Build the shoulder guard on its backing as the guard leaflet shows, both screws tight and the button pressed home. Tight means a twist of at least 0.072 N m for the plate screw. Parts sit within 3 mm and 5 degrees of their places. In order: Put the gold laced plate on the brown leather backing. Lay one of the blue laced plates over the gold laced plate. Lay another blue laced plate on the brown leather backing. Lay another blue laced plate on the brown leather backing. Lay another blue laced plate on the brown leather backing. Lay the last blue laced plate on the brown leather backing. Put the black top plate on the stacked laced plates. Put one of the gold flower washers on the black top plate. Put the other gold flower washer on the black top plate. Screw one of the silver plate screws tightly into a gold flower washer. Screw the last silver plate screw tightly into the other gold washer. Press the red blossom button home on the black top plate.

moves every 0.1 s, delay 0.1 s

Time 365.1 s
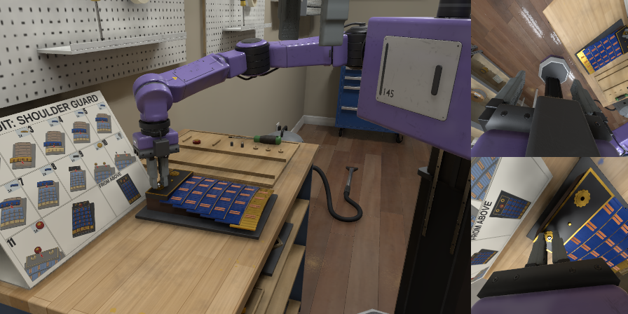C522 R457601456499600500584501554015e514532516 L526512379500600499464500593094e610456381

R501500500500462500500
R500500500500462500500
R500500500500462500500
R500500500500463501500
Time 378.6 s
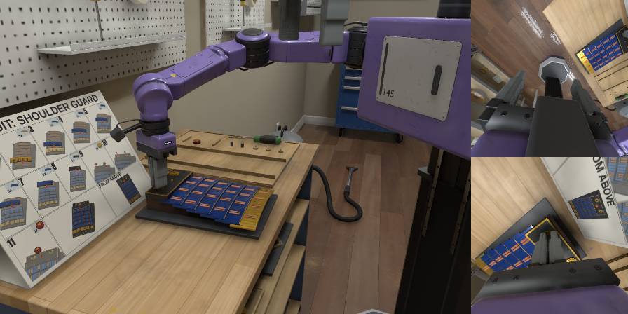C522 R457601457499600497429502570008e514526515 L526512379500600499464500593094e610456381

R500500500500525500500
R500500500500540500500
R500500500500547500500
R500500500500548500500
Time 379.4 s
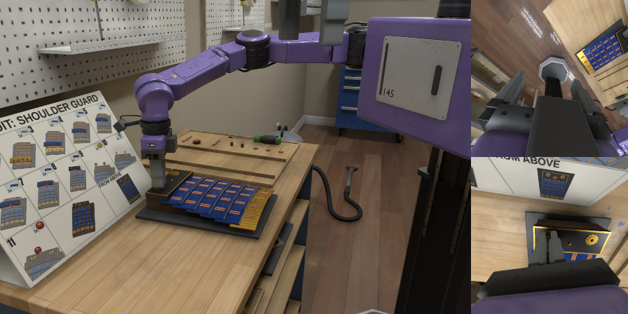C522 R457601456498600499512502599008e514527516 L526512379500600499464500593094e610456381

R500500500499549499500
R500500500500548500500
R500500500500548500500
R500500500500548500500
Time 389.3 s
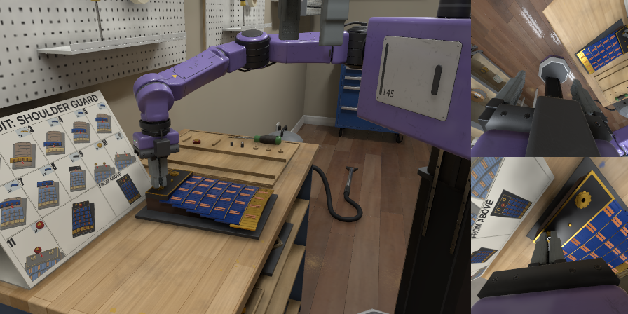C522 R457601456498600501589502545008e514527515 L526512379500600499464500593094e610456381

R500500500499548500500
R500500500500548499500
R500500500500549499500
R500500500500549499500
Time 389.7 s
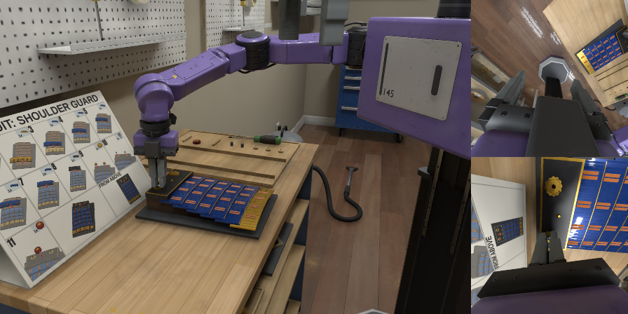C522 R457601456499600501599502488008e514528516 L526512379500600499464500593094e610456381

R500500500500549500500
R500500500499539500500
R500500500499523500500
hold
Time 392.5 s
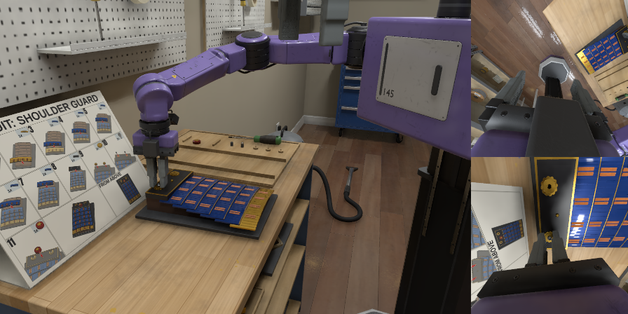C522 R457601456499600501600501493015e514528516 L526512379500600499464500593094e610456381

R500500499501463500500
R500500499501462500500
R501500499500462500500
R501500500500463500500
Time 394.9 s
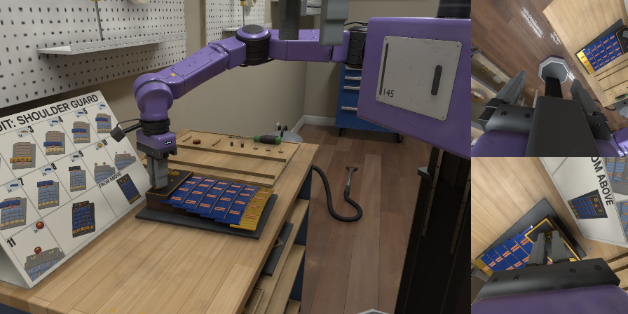C522 R457601457499600497429501571015e514524515 L526512379500600499464500593094e610456381

hold
hold
hold
R500500500500500500496
hold
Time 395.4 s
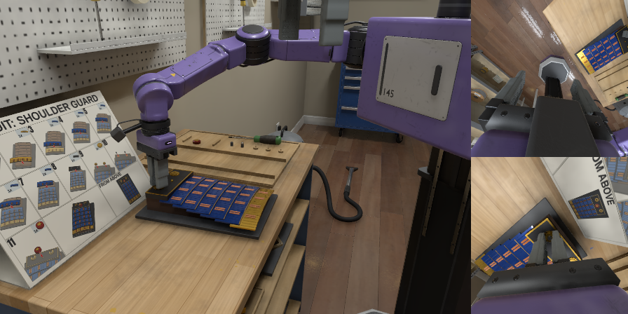C522 R457601456499600497429501571015e514524515 L526512379500600499464500593094e610456381

R500500500500500500497
hold
hold
hold
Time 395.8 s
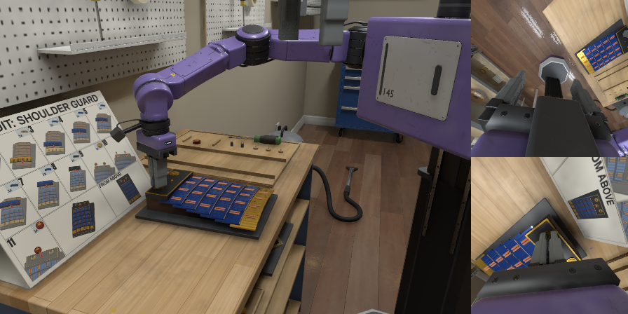C522 R457601457499600497429501571008e514524515 L526512380500600499464500593094e610456381

R500500500500500500497
hold
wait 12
R500500500500509500500
R500500500500525500500
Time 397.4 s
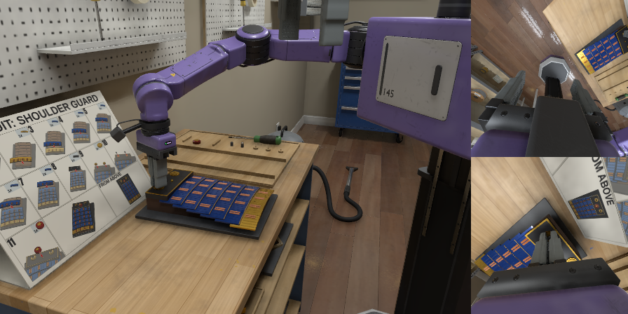C522 R457601457499600497429501571008e514524515 L526512379500600499464500593094e610456381

R500500500500539500500
R500500500500547500500
R500500500500548500500
R501500500500549500500
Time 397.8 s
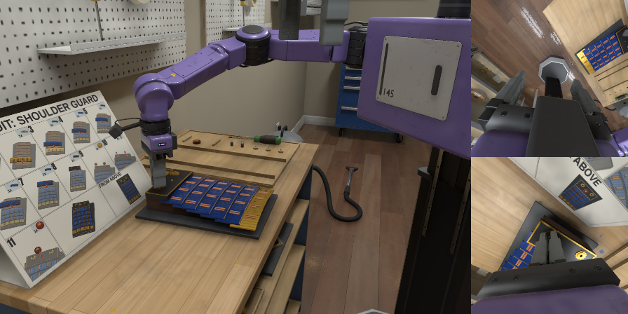C522 R457601456498600498462501592008e514524515 L526512379500600499464500593094e610456381

R501500500500548499500
R501500500500549499500
R501500500499548499500
R500500500500549500500
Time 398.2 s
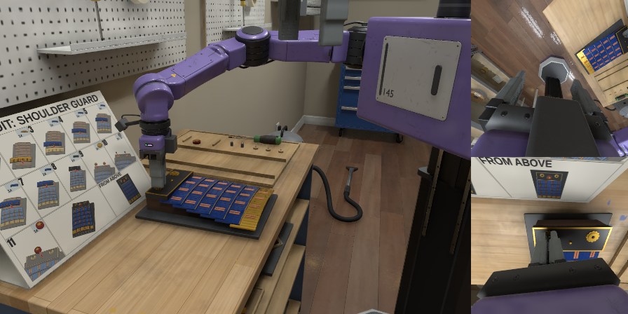C522 R457601456498600499520501598008e514525515 L526512379500600499464500593094e610456381

R500500500500548500500
R500500500500548500500
R500500500499548500500
R500500500499549500500
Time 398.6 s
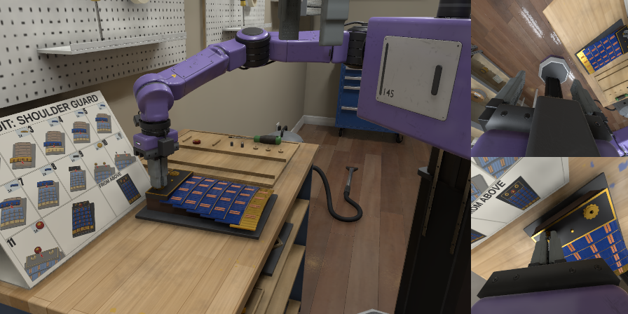C522 R457601456498600500572501570008e514525515 L526512379500600499464500593094e610456381

R500500500500549499500
R500500500500549499500
R500500500500548499500
R500500500500548500500
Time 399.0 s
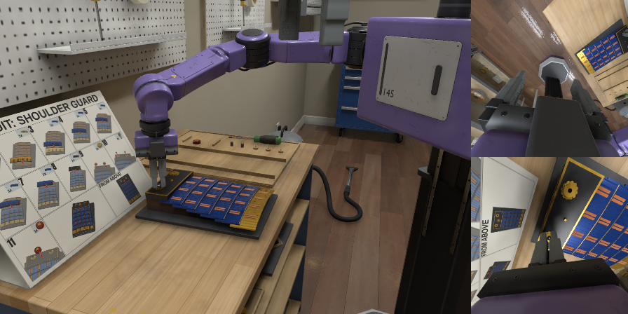C522 R457601456499600501599501517008e514526515 L526512379500600499464500593094e610456381

R500500500500548500500
R500500500499548500500
R500500500499549500500
R500500500499540500500
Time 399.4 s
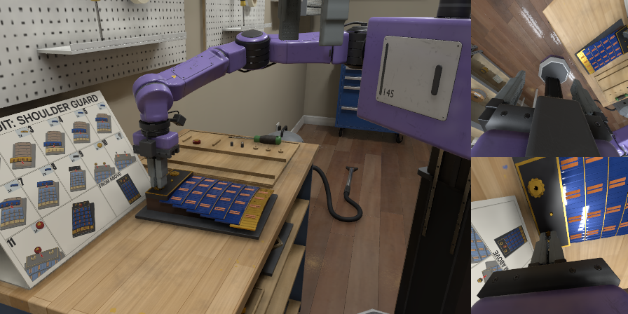C522 R457601456499600501591501458008e514527515 L526512379500600499464500593094e610456381

R500500500500524500500
hold
hold
hold
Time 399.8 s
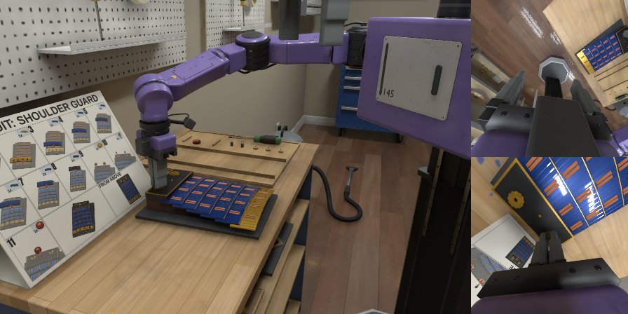C522 R457601456500600501570501429008e514528515 L526512379500600499464500593094e610456381

R500500500500500500507
hold
hold
hold
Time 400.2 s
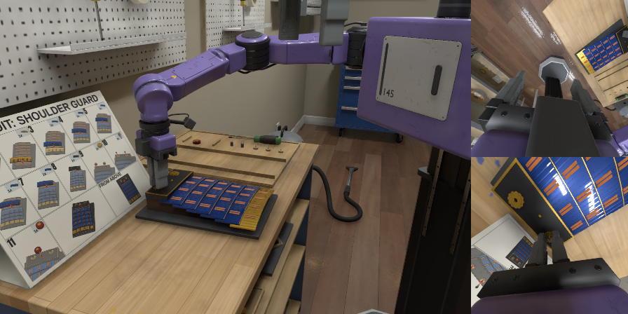C522 R457601456500600501570501429015e514528515 L526512379500600499464500593094e610456381

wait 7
R500500500500493500500
R500500500500481500500
R500500500500469500500
R500499500500464500500
R500499500500462501500
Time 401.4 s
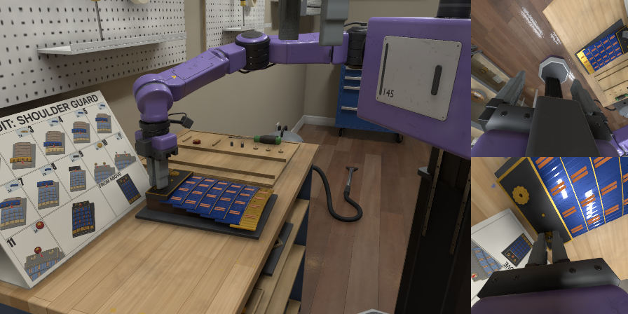C522 R457601456500600501582501443015e514527515 L526512379500600499464500593094e610456381

R500500500500462501500
R500500500500462501500
R500500500501463500500
R500500500501463500500
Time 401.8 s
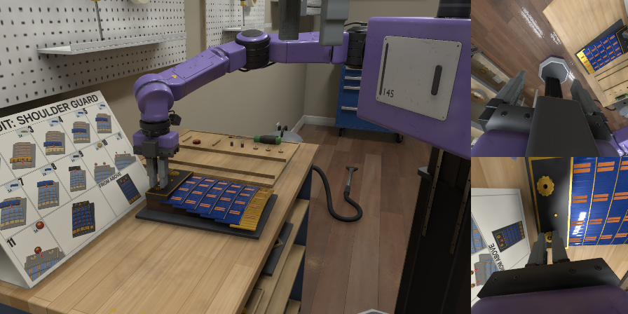C522 R457601456498600500599502487015e514527516 L526512379500600499464500593094e610456381

R500500500500463500500
R500500500500462500500
R500499500500462500500
R500500500500462501500
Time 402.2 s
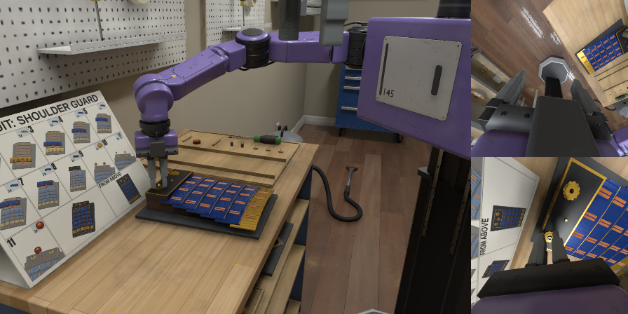C522 R457601456498600500595501532015e514526515 L526512379500600499464500593094e610456381

R500500500500463501500
R500500500500463500500
R501499500500463500500
R500499500500463500500
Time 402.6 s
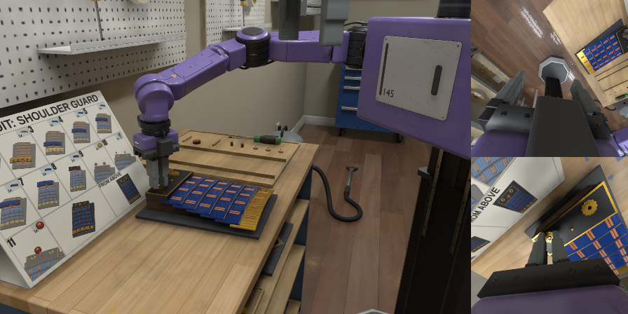C522 R457601456498600499570502571015e514525515 L526512379500600499464500593094e610456381

R500500500500462501500
R500500500500462501500
R501500500500462500500
R501500501501463500500
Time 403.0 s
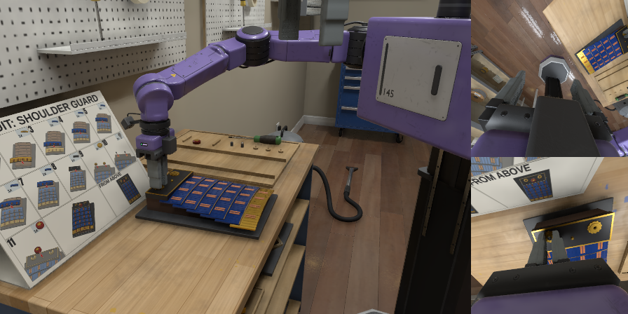C522 R457601456498600498530502595015e514524515 L526512379500600499464500593094e610456381

R500500500501463500500
R500500500500463501500
R499499500500462500500
R500500500500462500500
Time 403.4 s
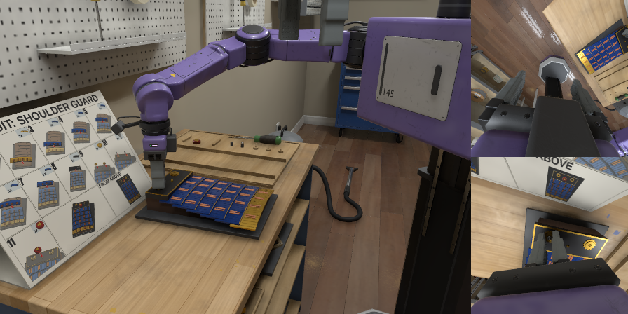C522 R457601456498600498485501599015e514524515 L526512379500600499464500593094e610456381

R500500500500462500500
R500500499500463501500
R500499500500470500500
R501499500500482500500
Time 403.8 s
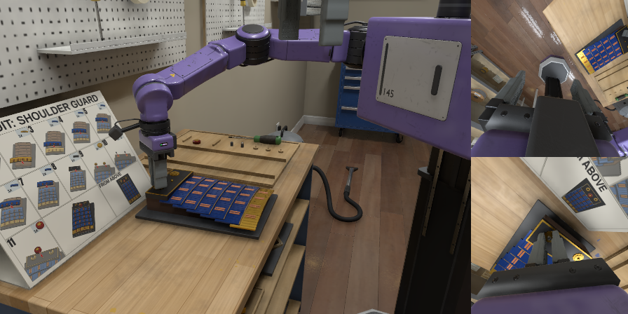C522 R457601457499600498442501581015e514523514 L526512379500600499464500593094e610456381

R501500500
hold
hold
R500500500
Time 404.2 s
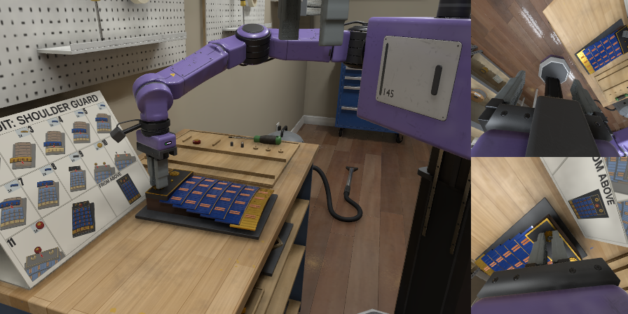C522 R457601456499600498430501571015e514523514 L526512379500600499464500593094e610456381

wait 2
R500500500500500500496
hold
R500500500500500500497
hold
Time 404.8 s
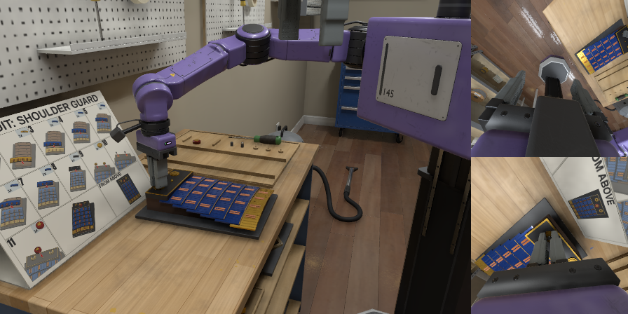C522 R457601456499600498430501571011e514523514 L526512379500600499464500593094e610456381

hold
hold
R500500500500500500497
hold
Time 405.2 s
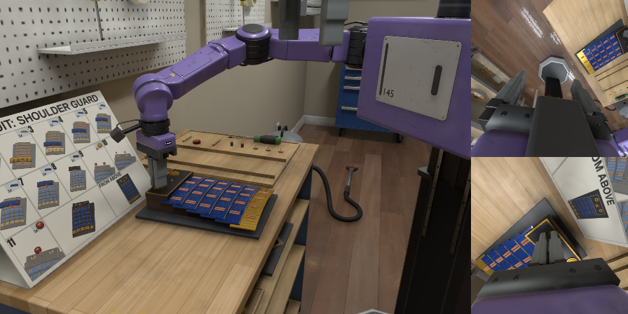C522 R457601457499600498430501571008e514523514 L526512379500600499464500593094e610456381

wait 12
R500500500500509500500
R500500500500525500500
R500500500500539500500
R500500500500547500500
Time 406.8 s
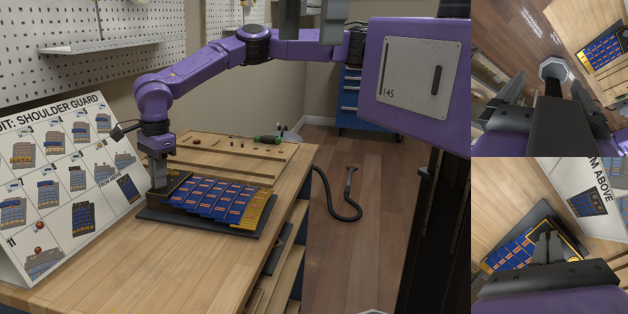C522 R457601457499600498438501578008e514523514 L526512379500600499464500593094e610456381

R500500500500548500500
R500500500500549500500
R500500500499548500500
R500500500499548499500
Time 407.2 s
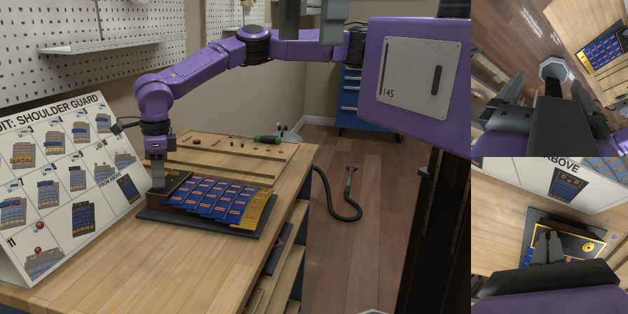C522 R457601456498600498491501600008e514524515 L526512379500600499464500593094e610456381

R500500500499548499500
R500500500500549499500
R500500500500549500500
R500500500500549500500
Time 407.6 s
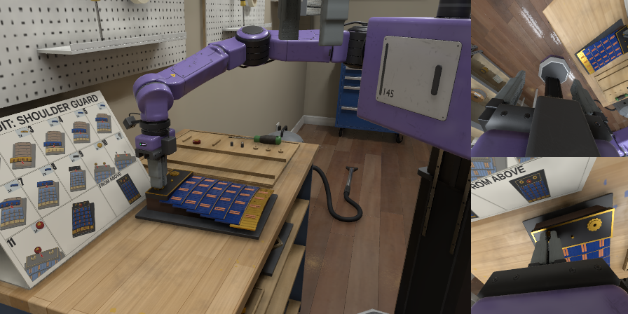C522 R457601456498600499549502587008e514524515 L526512379500600499464500593094e610456381

R500500500500548500500
R500500500500548499500
R500500500500548499500
R500500500500549500500
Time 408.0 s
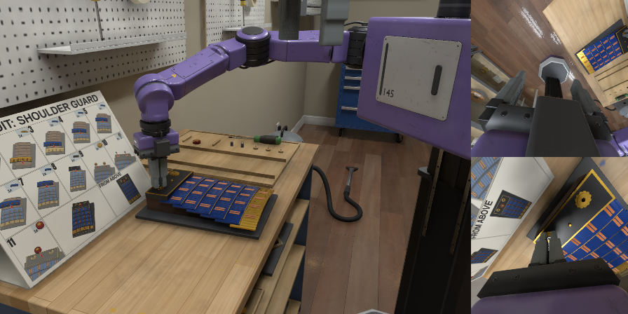C522 R457601456498600500589502545008e514525515 L526512379500600499464500593094e610456381

R500500500500549500500
R500500500500549500500
R500500500499548500500
R500500500499548500500
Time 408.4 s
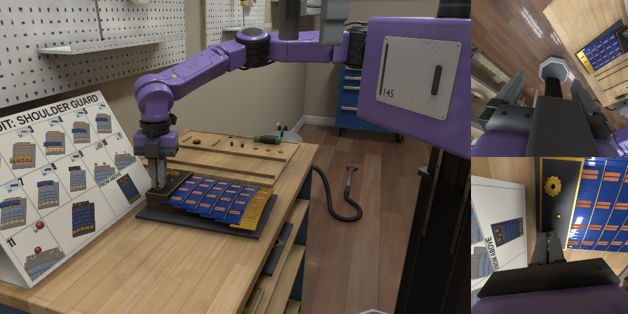C522 R457601456499600501599502486008e514526515 L526512379500600499464500593094e610456381

R500500500499548499500
R500500500500540499500
R500500500500524500500
hold
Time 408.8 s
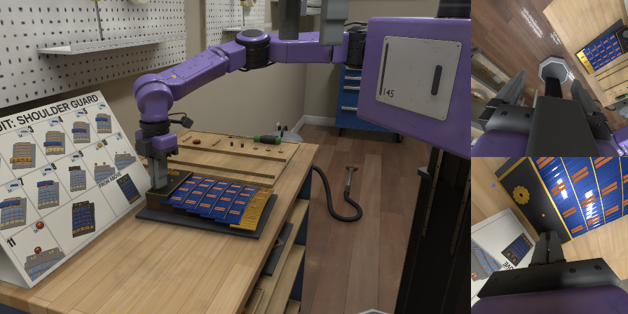C522 R457601456500600501576501435008e514527515 L526512379500600499464500593094e610456381

hold
hold
R500500500500500500508
hold
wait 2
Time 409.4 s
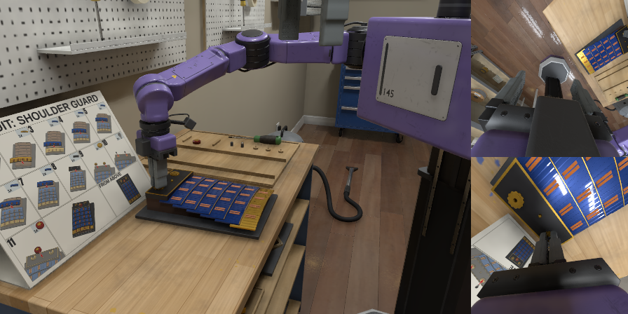C522 R457601456499600501570501429008e514527515 L526512379500600499464500593094e610456381

hold
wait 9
R500500500500500500496
hold
R500500500500500500497
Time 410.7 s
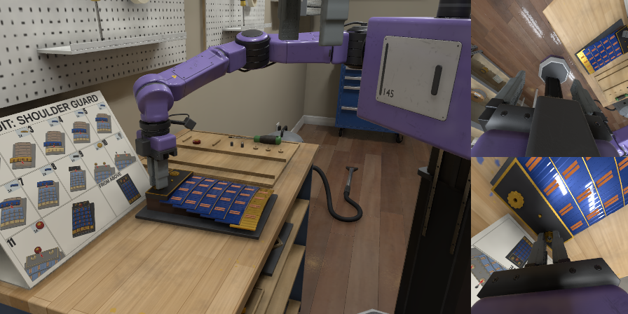C522 R457601456499600501570501429012e514527515 L526512379500600499464500593094e610456381

hold
R500500500500500500497
hold
hold
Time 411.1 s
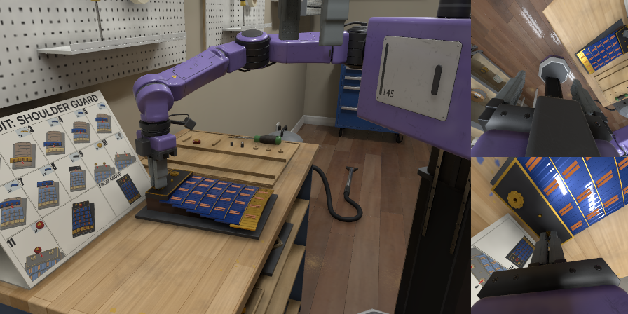C522 R457601456499600501570501429008e514527515 L526512379500600499464500593094e610456381

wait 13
R500500500500500500507
hold
hold
hold
hold
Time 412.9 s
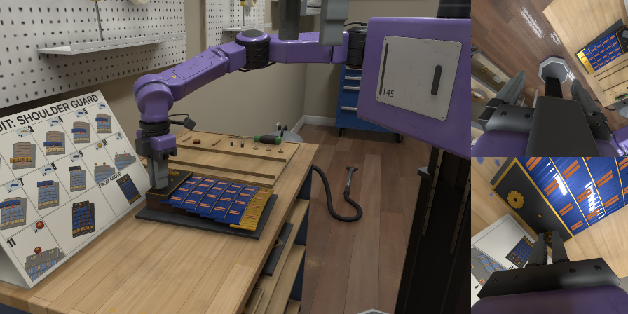C522 R456601456499600501570501429015e514527515 L526512379500600499464500593094e610456381

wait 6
R500500500500493500500
R500500500500481500500
R500500500500469500500
R500500500500464500500
R501500500501462500500
